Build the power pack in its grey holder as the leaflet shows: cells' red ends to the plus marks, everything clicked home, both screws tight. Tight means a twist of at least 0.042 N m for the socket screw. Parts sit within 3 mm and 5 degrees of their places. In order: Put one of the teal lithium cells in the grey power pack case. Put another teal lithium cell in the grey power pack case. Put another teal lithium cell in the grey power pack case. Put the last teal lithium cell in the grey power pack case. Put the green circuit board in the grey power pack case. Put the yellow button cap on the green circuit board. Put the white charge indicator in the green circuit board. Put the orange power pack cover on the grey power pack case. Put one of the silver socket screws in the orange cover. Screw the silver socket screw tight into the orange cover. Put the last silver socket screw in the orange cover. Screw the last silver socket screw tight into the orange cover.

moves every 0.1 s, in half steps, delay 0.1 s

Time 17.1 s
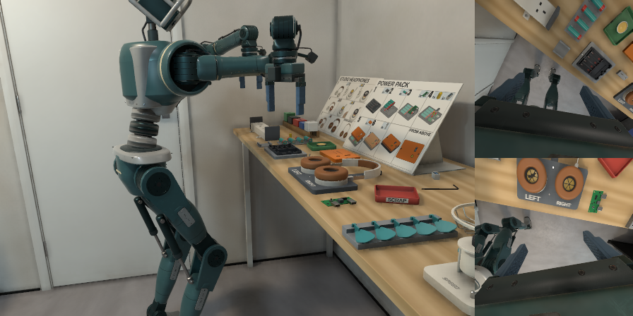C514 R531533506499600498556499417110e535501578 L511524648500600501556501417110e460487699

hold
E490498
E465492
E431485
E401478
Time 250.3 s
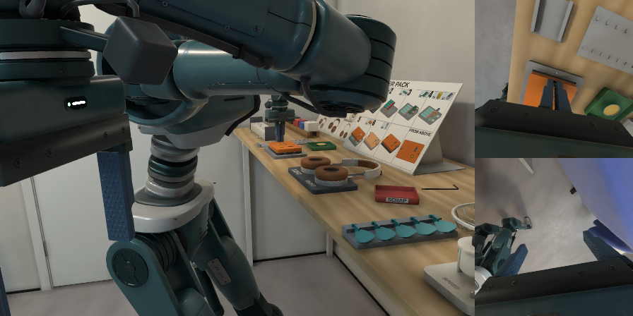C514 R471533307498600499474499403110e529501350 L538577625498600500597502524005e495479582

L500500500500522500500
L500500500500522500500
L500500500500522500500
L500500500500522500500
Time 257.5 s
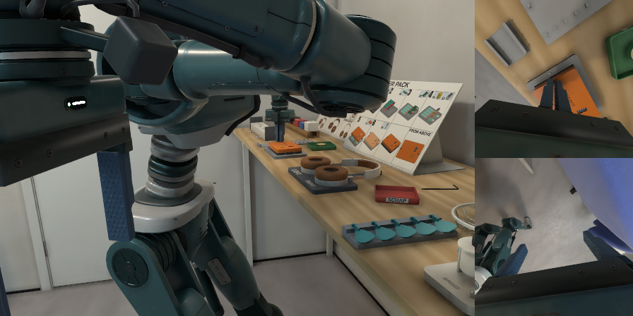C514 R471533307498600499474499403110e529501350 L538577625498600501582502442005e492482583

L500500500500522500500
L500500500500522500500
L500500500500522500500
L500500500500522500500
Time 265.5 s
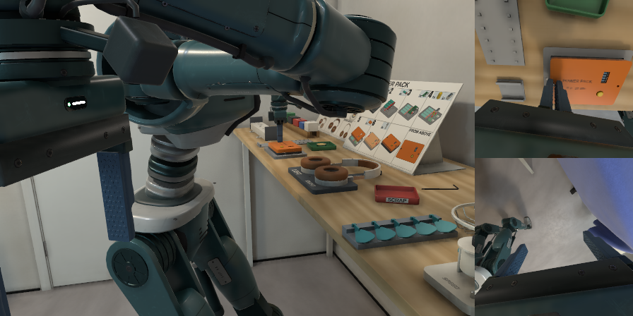C514 R471533307498600499474499403110e529501350 L538577626500600501491501400006e488485583

L500500500500578500500
L500500500500578500500
L500500500500578500500
L500500500498576499500
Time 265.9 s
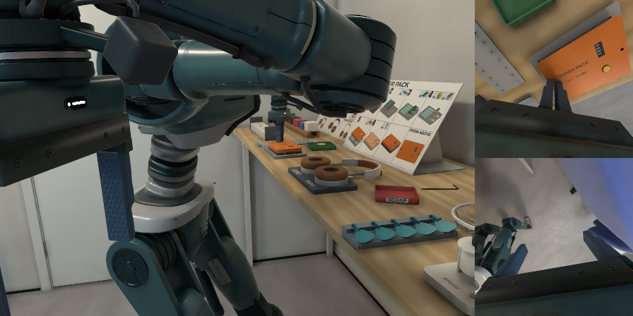C514 R471533307498600499474499403110e529501350 L539577626501600501440501420006e487487583

L500500500498578499500
L500500500500578500500
L500500500500564500500
L500500500500534500500
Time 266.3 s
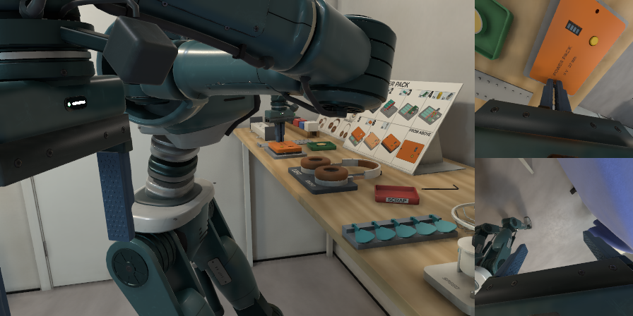C514 R471533307498600499474499403110e529501350 L539577626501600500407501464006e486489583

hold
hold
L500500500500500500514
L500500500500500500507
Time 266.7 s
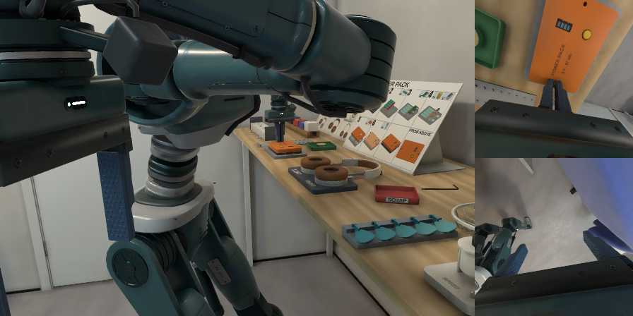C514 R471533307498600499474499403110e529501350 L539577626501600500404501472006e485490583

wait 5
L500502500
hold
hold
hold
L500502500500500500496
hold
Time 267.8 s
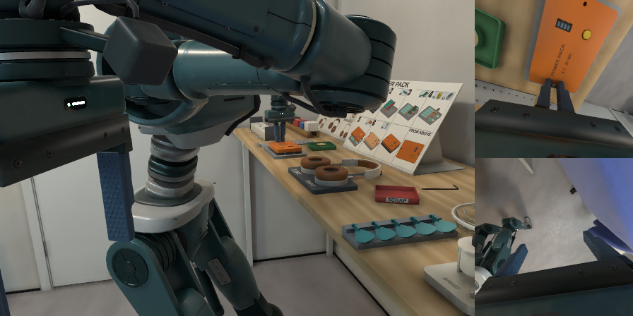C514 R471533307498600499474499403110e529501350 L539577626501600500404501472013e485490583

L500502500500500500497
hold
hold
L500500500
L500500500500500500497
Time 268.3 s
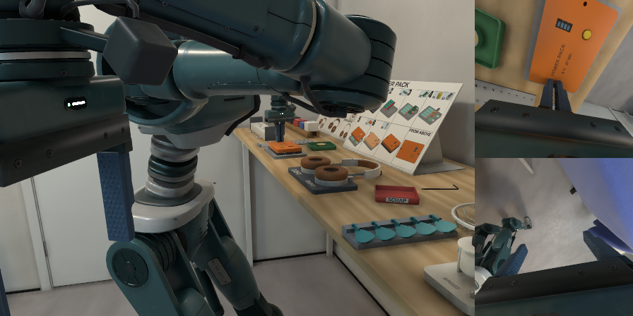C514 R471533307498600499474499403110e529501350 L539577626501600500404501472006e485490583

L500500500500500500504
hold
hold
hold
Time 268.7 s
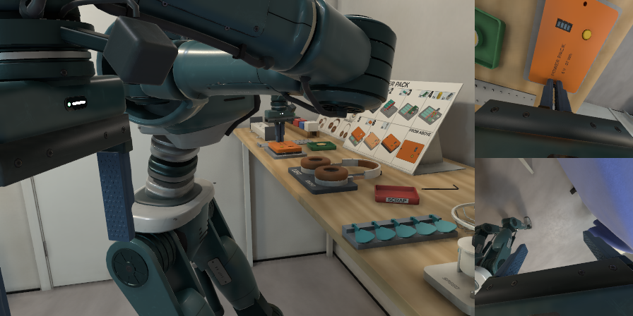C514 R471533307498600499474499403110e529501350 L539577626501600500404501472006e485490583

hold
L500500500500506500500
L500500500500518500500
L500500500500528500500
L500500500500532500500
L500500500500534500500
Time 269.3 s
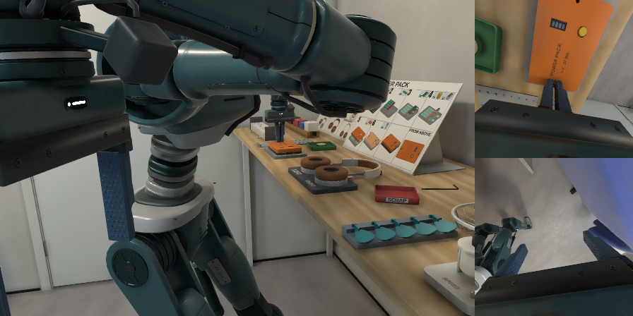C514 R471533307498600499474499403110e529501350 L539577626501600500401501483006e485490583

L500500500500534500500
L500500500500532500500
L500500500500530500500
L500500500500524500500
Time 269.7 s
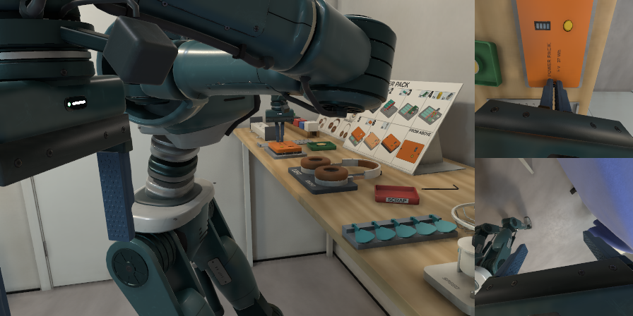C514 R471533307498600499474499403110e529501350 L539577625501600500400501507006e485491584

L500500500500516500500
L500500500500512500500
L500500500500510500500
L500500500500514500500
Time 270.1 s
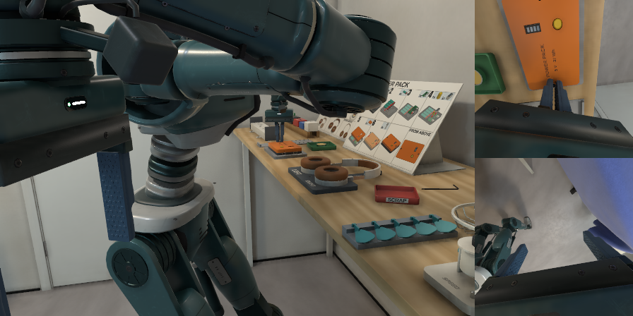C514 R471533307498600499474499403110e529501350 L540577625501600499402501521006e485491583

L500500500500524500500
L501500498500530500500
L501500498500524500500
L500500500498514499500
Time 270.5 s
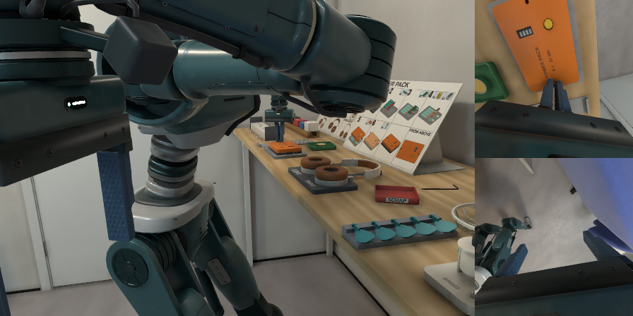C514 R471533307498600499474499403110e529501350 L540577625501600499405501533006e484492583

hold
L500500500500500500500
hold
hold
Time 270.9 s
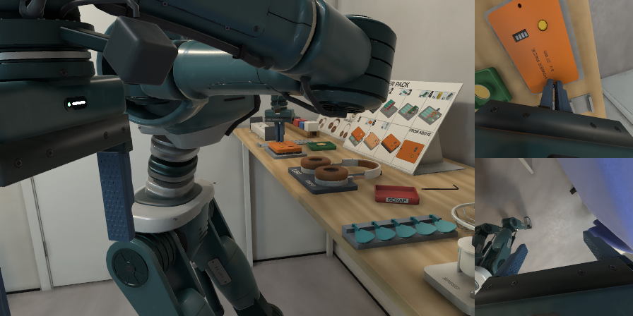C514 R471533307498600499474499403110e529501350 L540577625501600499409501541006e484492584

hold
L500500500500500500514
L500500500500500500507
hold
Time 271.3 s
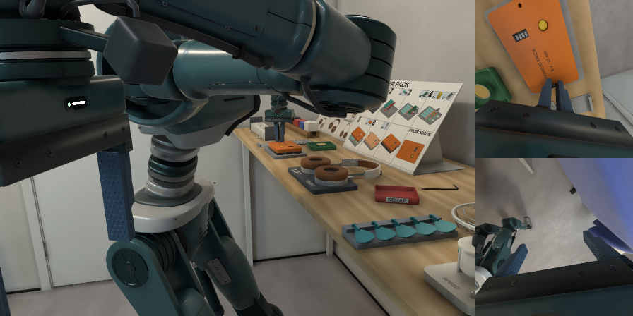C514 R471533307498600499474499403110e529501350 L540577625501600499409501540014e484492584

hold
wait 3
L500500500500474500500
L500500500500426500500
L500500500500388500500
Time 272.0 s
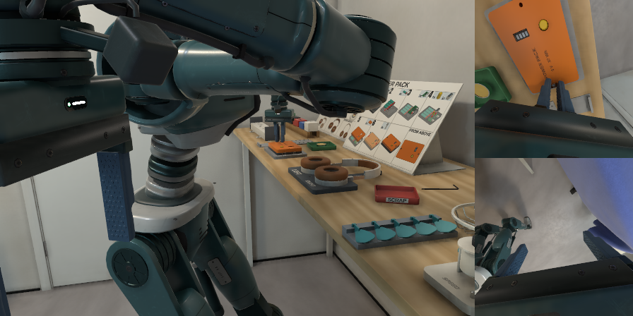C514 R471533307498600499474499403110e529501350 L540577625501600499406501535013e484492583

L500500500499376502500
L501500498499374502500
L501500498500376500500
L498500499500374500500
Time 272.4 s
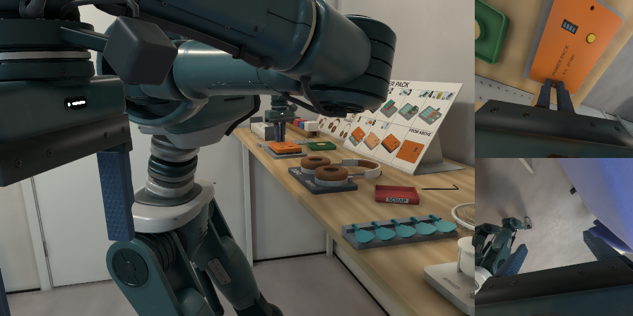C514 R471533307498600499474499403110e529501350 L539577626501600500411500454013e486489583

L499500502500374500500
L500500500500374500500
L501500498500376500500
L501500498498374499500
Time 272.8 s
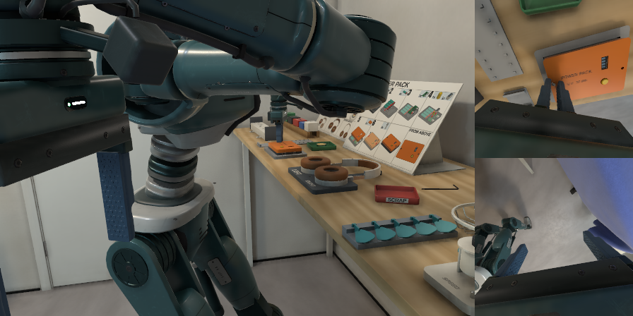C514 R471533307498600499474499403110e529501350 L538577626501600500470501405013e488486583

L500500500498376499500
L499500502499376502500
L500500500499376502500
L500500500500402500500
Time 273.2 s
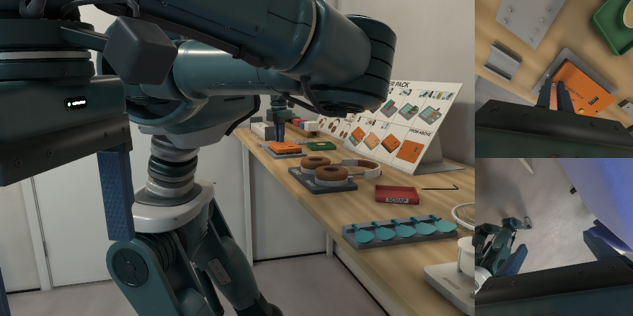C514 R471533307498600499474499403110e529501350 L538577625500600500565500424013e491483583

L500500500500448500500
hold
hold
hold
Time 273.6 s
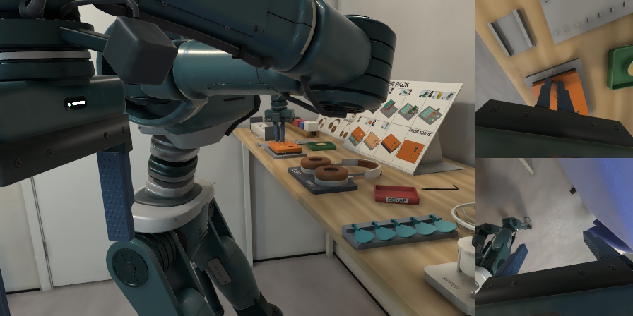C514 R471533307498600499474499403110e529501350 L538577625500600500592500460013e492481583

hold
L498500499500500500496
hold
L499500502500500500497
hold
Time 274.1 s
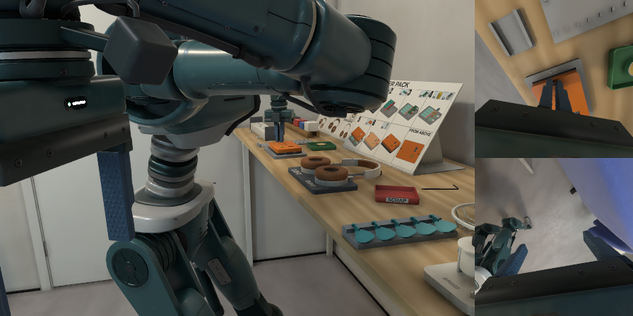C514 R471533307498600499474499403110e529501350 L537577625500600500592500460007e492481583

hold
L500500500
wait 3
L500500500500518500500
L500500500500550500500
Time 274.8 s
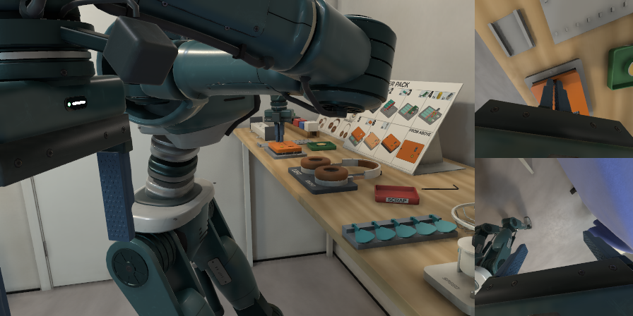C514 R471533307498600499474499403110e529501350 L537577625500600500591500459006e492481583

L500500500500574500500
L500500500500570500500
L500500500500550500500
L500500500501536498500
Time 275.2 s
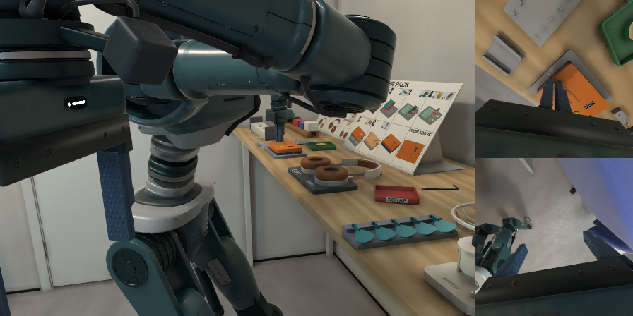C514 R471533307498600499474499403110e529501350 L538577626500600500564500423006e491483583

L500500500501528498500
L500500500500530500500
L500500500500550500500
L500500500500488500500
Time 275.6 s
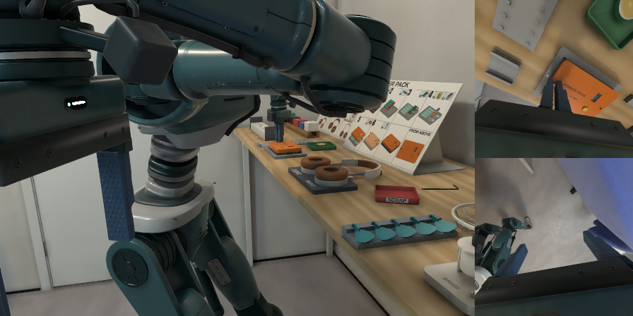C514 R471533307498600499474499403110e529501350 L538577626500600500544500410005e490484583

hold
hold
hold
hold
L500500500500500500515
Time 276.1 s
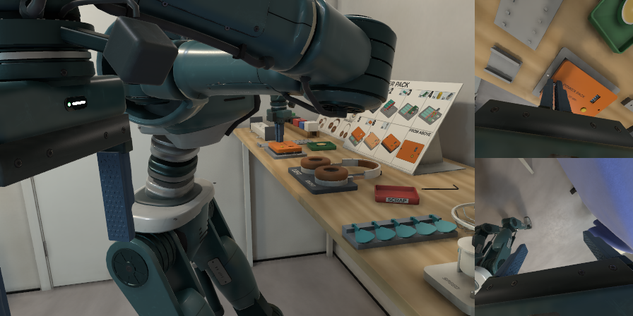C514 R471533307498600499474499403110e529501350 L538577626500600501552500415005e490483583

L500500500500500500507
hold
hold
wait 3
L500500500500476500500
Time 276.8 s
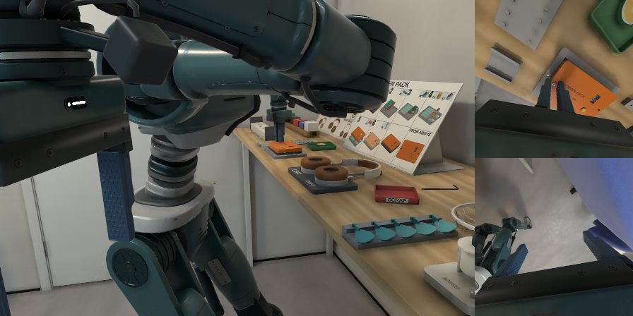C514 R471533307498600499474499403110e529501350 L538577626500600501552500415012e490483583

L500500500500430500500
L502500501500396500500
L502500501500384500500
L499500502500384500500
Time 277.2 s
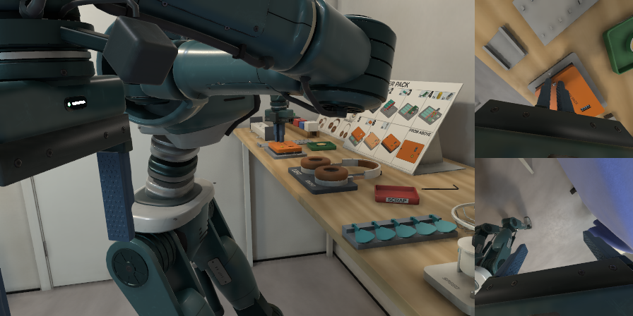C514 R471533307498600499474499403110e529501350 L537577625500600501582500443012e491482583

L499500502500408500500
L500500500500452500500
hold
hold
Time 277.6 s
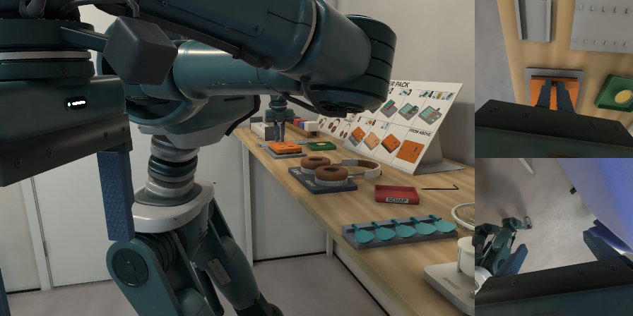C514 R471533307498600499474499403110e529501350 L537577625499600501600501501012e494480582

hold
hold
L500500500498500499496
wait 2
L500500500500500500497
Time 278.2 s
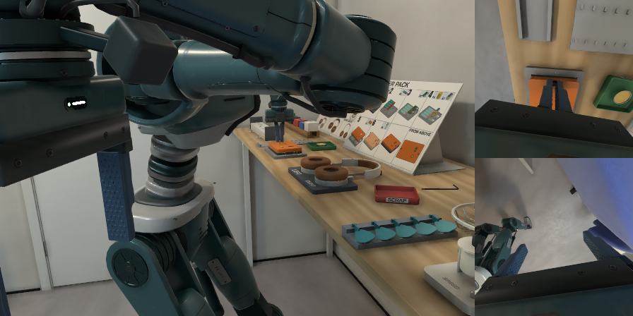C514 R471533307498600499474499403110e529501350 L538577625500600500600500503007e494480582

hold
hold
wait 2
L498500499502500501504
hold
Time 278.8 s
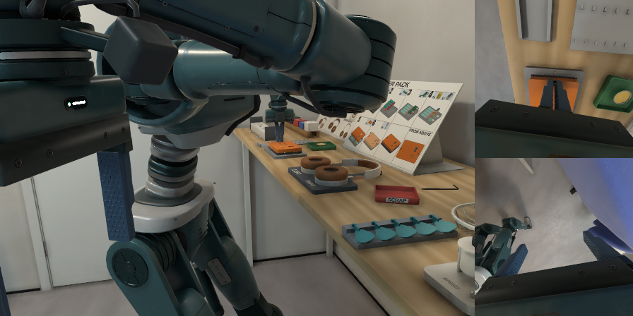C514 R471533307498600499474499403110e529501350 L538577625500600500600500503005e494480582

L498500499499500502500
hold
L500500500
hold
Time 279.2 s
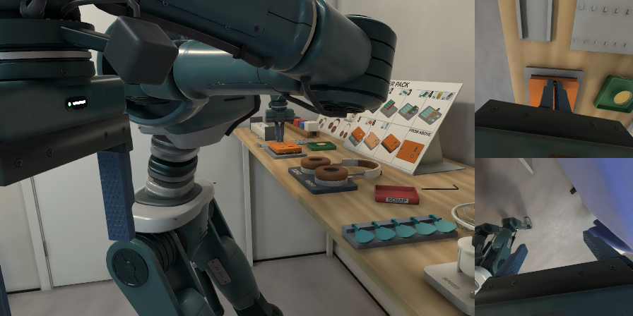C514 R471533307498600499474499403110e529501350 L538577625499600500600501503005e494480582

hold
L500500500500506500500
L500500500500514500500
L500500500500520500500
L500500500500518500500
